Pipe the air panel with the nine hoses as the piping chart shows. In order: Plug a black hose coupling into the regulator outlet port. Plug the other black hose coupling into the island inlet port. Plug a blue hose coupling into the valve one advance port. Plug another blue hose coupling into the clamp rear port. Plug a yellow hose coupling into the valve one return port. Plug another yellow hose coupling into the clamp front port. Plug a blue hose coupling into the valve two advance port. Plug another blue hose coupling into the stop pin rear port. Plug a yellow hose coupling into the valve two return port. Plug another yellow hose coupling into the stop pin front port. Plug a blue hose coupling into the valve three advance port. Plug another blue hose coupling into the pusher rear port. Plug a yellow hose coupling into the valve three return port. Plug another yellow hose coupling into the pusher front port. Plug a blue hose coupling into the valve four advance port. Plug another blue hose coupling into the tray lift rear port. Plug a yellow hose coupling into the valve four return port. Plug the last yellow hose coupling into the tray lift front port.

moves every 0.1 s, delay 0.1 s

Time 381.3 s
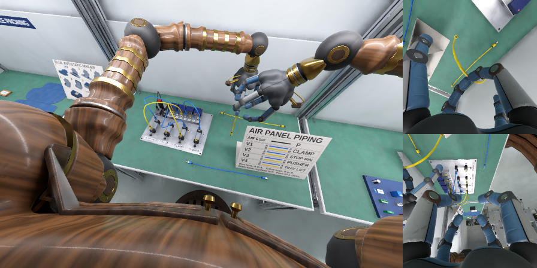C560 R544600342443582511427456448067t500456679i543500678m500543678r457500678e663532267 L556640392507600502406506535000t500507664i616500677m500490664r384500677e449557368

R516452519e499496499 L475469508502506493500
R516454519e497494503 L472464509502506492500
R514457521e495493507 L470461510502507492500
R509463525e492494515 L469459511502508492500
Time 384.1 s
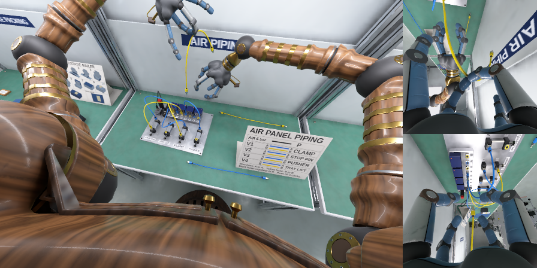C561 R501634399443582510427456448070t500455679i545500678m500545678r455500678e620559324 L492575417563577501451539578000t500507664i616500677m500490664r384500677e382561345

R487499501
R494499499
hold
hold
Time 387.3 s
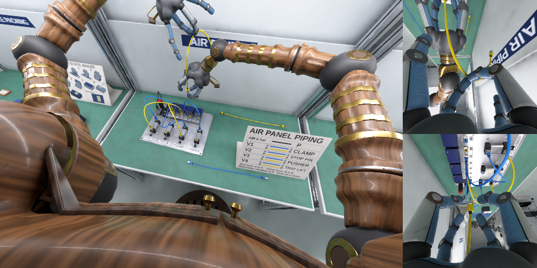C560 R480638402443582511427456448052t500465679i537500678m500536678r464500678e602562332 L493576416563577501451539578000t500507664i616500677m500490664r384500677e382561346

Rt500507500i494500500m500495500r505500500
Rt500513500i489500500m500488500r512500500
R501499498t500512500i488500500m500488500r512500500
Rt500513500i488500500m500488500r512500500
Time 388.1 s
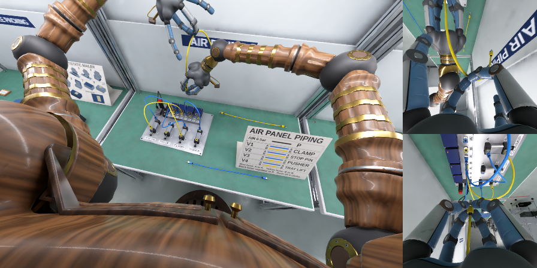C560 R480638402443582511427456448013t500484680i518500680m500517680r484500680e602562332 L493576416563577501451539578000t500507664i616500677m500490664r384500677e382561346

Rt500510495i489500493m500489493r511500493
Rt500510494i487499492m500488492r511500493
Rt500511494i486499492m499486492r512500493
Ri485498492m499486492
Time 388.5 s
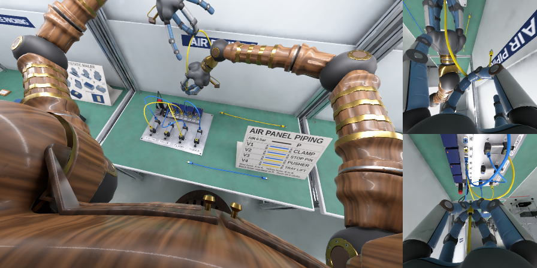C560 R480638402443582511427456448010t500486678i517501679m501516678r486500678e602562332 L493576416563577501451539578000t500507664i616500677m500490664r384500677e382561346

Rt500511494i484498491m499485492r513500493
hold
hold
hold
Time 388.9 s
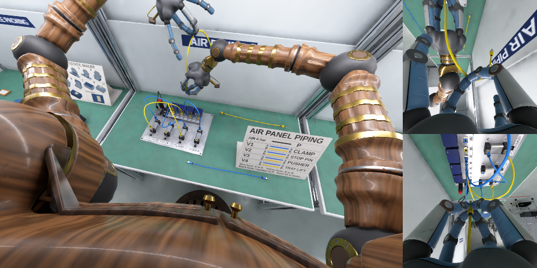C560 R480638402443582511427456448010t500486679i517501678m501516678r486499678e602562332 L493576416563577501451539578000t500507664i616500677m500490664r384500677e382561346

hold
hold
hold
hold
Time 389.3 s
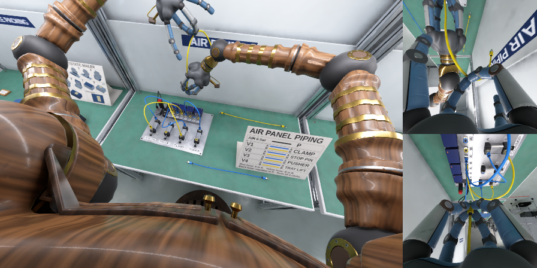C560 R480638402443582511427456448010t500486679i517501678m501516678r486499678e602562332 L493576416563577501451539578000t500507664i616500677m500490664r384500677e382561346

Ri485497491r512500493
hold
R501502499500501500500 L500502499501501499500
R501507500500503499500 L498509501502501499500
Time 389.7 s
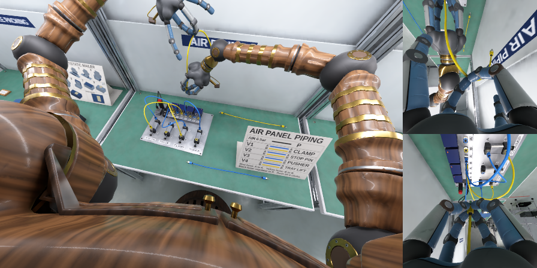C560 R480639402443582512427456448010t500486679i517500678m501515678r486499678e602562332 L493576417564577501451539578000t500507664i616500677m500490664r384500677e382562346

R501515502500504497500 L495518504503502498500
R502521504500506495500 L492527507504503497500e497525497
R502527506499508494500 L490534509505503497500e495527495
R502531507499510493500t500512493i485497491m499486492r511500494e477501507 L489539510506503496500e496533494
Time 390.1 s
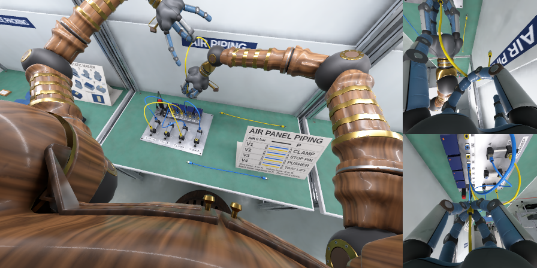C560 R480649405450585515420461455010t500486679i517500678m501515678r486499678e598562334 L489588420567575503456536582000t500507664i616500677m500490664r384500677e379571343

R502535506499510492500t500513493i484497490m499485491r512500493e474502507 L488543511507504496500e497540492
R502534506499510493500t500514492i481497489m499482490r514500492e473504507 L487544510508504496500e498539491
R502537504499510493500t500513492i484496490m499485491r512500493e473509506 L487545508508504496500e498539489
R502536502500509493500t500512493i485496491m499486492r511500494e474511506 L486544506507504496500e499538488
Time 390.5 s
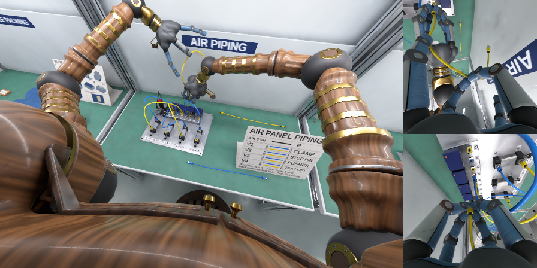C560 R482666408462590520410469469009t500487679i517500678m501515678r486499678e587564336 L484608425572570506464529589000t500507664i616500677m500490664r384500677e377589338

R501535498500507494500t500513492i483496490m499484491r513500493e476514504 L486543503507504496500e499537486
R500533495500506496500t500515491i480496488m499481489r515500491e479515503 L486541500507503496500e499535485
R499530493500504497500t500511494i485500491m499485491r514501492e483516502 L486537497506503497500e499532484
R499526491500502498500e487516501 L487533494505503497500e500528486
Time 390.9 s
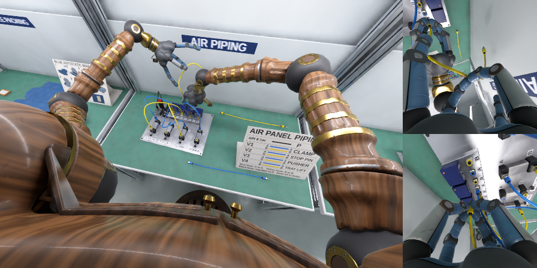C560 R482681407470593522406475478009t500487678i517500678m501515678r486499678e580569337 L477626426576564508471522593000t500507664i616500677m500490664r384500677e376604330

R499523490500501499500e490516501 L489529494504502497500e500524486
R499521491e492515500 L490525494504502498500
R499517493 L492520495504502499500
R499513495 L494516496502501499500
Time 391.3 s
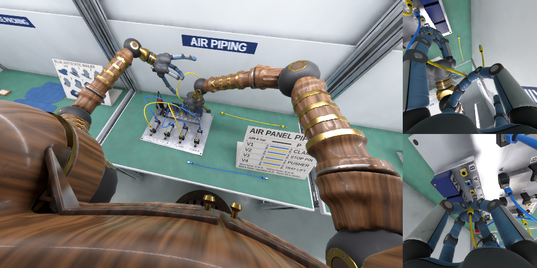C560 R481690404471593522405476478010t500487679i517501678m501516678r486500678e577573338 L473638425579561509475517595000t500507664i616500677m500490664r384500677e375614324

R500509496 L496512497501501499500
R501506497 L497508498501501499500
R501503498 L499504499501501500500
L500501499
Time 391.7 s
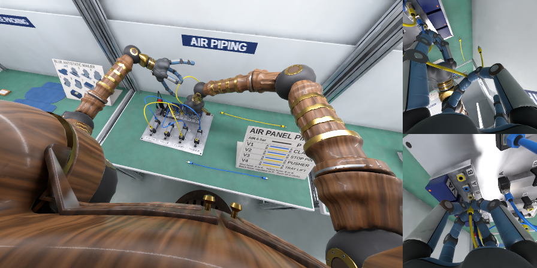C560 R481694404471593522405476478010t500487679i517501678m501516678r486500678e577576337 L471642424580560509477516596000t500507664i616500677m500490664r384500677e375617322

L501499498
hold
hold
hold
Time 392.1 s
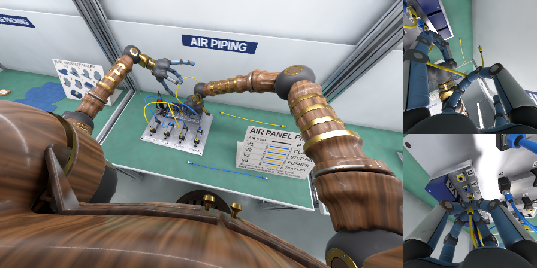C560 R481694404471593522405476478010t500487679i517501678m501516678r486500678e577576337 L471642424579560509477516596000t500507664i616500677m500490664r384500677e375617322

hold
hold
hold
hold
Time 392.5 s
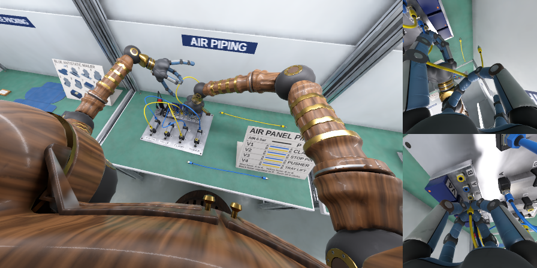C560 R481694404471593522405476478010t500487679i517501678m501516678r486500678e577576337 L471642424579560509477516596000t500507664i616500677m500490664r384500677e375617322

hold
hold
hold
hold
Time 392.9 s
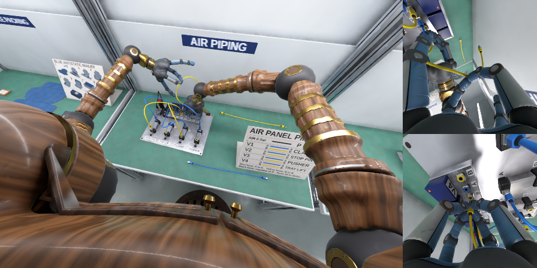C560 R481694404471593522405476478010t500487679i517501678m501516678r486500678e577576337 L471642424579560509477516596000t500507664i616500677m500490664r384500677e375617322

hold
R501502499
R501506499501500501500
R500507498
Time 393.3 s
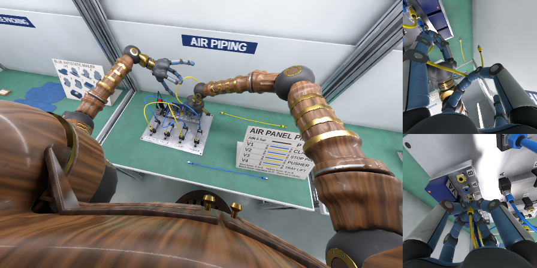C560 R481696404471593523405476478010t500487679i517501678m501516678r486500678e577577337 L471642424579560509477516596000t500507664i616500677m500490664r384500677e375617322

R501506498
R501505498
R501504499
Rt500512493i484499490m499483490r515500491
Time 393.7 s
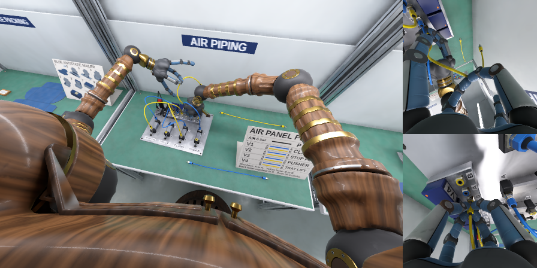C560 R481698404471593523406475478009t500487678i516501678m501516678r486500678e576579337 L471642424579560509477516596000t500507664i616500677m500490664r384500677e375617322

R501502498t500513492i481499489m499481489r517500489
Rt500515491i479499487m499478487r520500487
Rt500516490i478498486m499477485r521500486
Ri477498486m499476485
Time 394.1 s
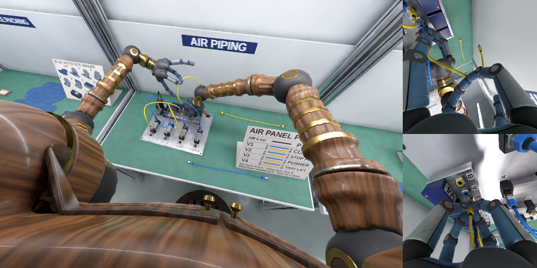C560 R481698404471593523406475478009t500487678i516501678m501516678r487500677e576579337 L471642424579560509477516596000t500507664i616500677m500490664r384500677e375617322

Rt500516490i477498485r522500486
Ri476498485
Rt500517490m499475485
Rm499475484
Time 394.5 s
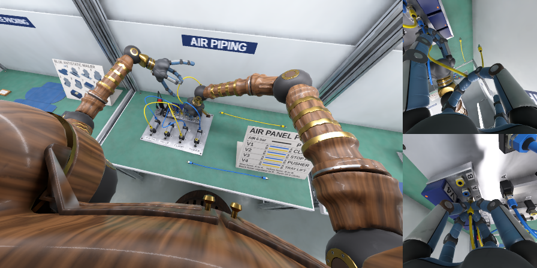C560 R481698404471593523406475478009t500487678i516501678m501515678r487500677e576579337 L471642424579560509477516596000t500507664i616500677m500490664r384500677e375617322

Rr522501486
hold
R500502498t500520488i472498482m499471481r526501483
R500506498t500525482i464498473m499463472r534501474e493506500
